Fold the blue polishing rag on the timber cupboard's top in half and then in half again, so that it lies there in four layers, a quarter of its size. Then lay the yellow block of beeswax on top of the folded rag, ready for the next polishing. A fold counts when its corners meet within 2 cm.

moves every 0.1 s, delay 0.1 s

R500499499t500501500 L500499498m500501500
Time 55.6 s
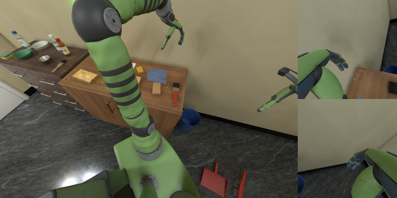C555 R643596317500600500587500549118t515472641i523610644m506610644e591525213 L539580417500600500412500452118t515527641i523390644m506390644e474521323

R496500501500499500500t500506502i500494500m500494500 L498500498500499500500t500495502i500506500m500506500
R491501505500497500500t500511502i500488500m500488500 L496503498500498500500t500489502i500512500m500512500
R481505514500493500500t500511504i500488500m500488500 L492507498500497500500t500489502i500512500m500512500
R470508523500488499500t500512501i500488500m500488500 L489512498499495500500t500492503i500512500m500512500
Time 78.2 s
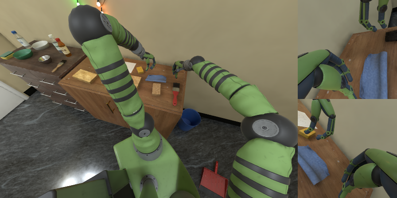C555 R555629401499598518475482595019t515524646i523558643m506558643e586567276 L503631423500600502412501453030t515481647i523437643m507437644e464527332

R515495479494504500500 L500496491499520503500
R514494479494505500500 L500496491499520503500
R515495479494505500500 L500496491499520503500
R515495479494505500500 L499496490499521502500
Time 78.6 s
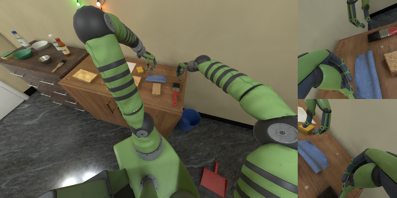C555 R561627393500599511480490597019t515524646i523558643m506558643e588562271 L503630420497600502403497478030t515481647i523437643m507437644e465528335

R515495480495505500500 L499496490498521503500
R514495480495505500500 L500496491499520503500
R513495482495504500500 L500496492499518503500
R510496486496503500500 L500497493499513502500
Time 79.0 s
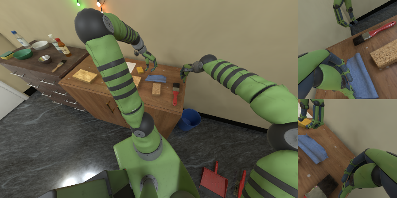C555 R567626386500600504487496599019t515524646i523558643m506558643e590557266 L502629417494600501400494504030t515481647i523437643m507437644e463530338

R506497491497502500500 L500497495499508501500
R503498494 L500498496500505500500
L500498498500503500500
R501498497
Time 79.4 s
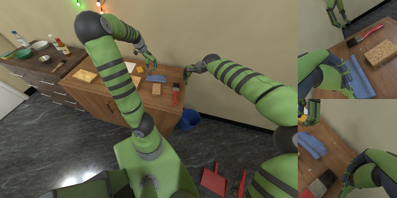C555 R569625383500600501489500599019t515524646i523558643m506558643e591555264 L502629416493600502401493515030t515481647i523437643m507437644e461532340

L499498498
hold
R499499499
hold
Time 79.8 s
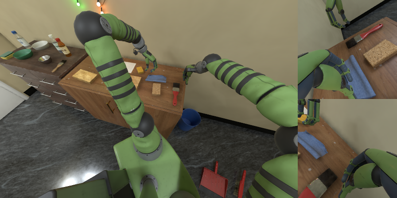C555 R569625383500600500489500599019t515524646i523558643m506558643e592555264 L502629416492600501402492516030t515481647i523437643m507437644e461532340

L500499499
hold
L499506498e499502503
L498518497500499500500
L498528497500498500500
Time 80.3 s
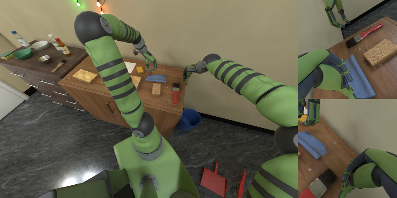C555 R569625383500600500489500599019t515524646i523558643m506558643e591555264 L502630416492600501402492516030t515481647i523437643m507437644e461532340

L498532497
L499528498
L499522498
L500517498
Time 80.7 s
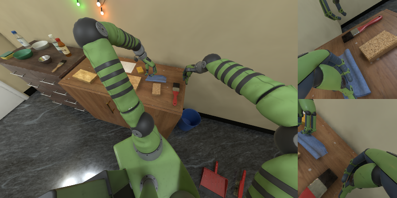C555 R569625383500600500489500599019t515524646i523558643m506558643e592555264 L502642415492600501401492514030t515481647i523437643m507437644e455537344

L500514498
L500510498
L500505499
L499501499
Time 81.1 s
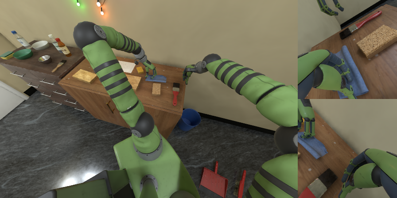C555 R569625383500600500489500599019t515524646i523558643m506558643e592555264 L502647415493600501401492514030t515481647i523437643m507437643e452540346

Li501499501
Lm499499501
hold
Lt500495500i500504501m500504501
Lm500505500
Lt500495500i500505500m500505500
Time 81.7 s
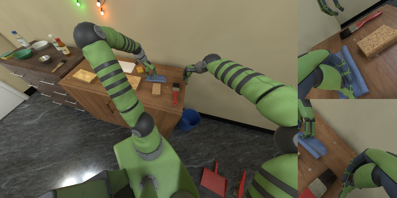C555 R569625383500600500489500599019t515524646i523558643m506558643e592555264 L502647416493600501401493514025t515479647i523439644m506439644e452540347

Lt500495500i500505500m500505500
Lt500495500i500505500m500505500
Lt500495500i500504500m500505500
Lt500495500i500505500m500505500
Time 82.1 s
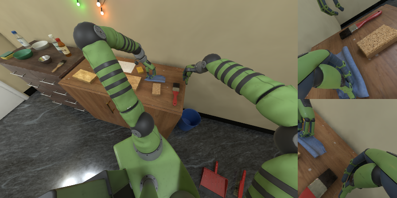C555 R569625383500600500489500599019t515524646i523558643m506558643e592555264 L502647416493600501401493514013t515474647i523446644m506446644e452540347

Li500504500m500505500
Lt500495499i500504500m500505500
Li500504501m500505500
Lt500495500i500504501m500505500
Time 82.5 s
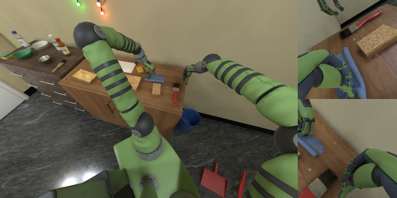C555 R569625383500600500489500599019t515524646i523558643m506558643e592555264 L502647416492600501401492514005t515471646i523451644m506451644e452540347

Lt500501500i500505500m500501499
Li500506499
Lt500496500i499502499m500502499
Lt501491500i499503498m500504499
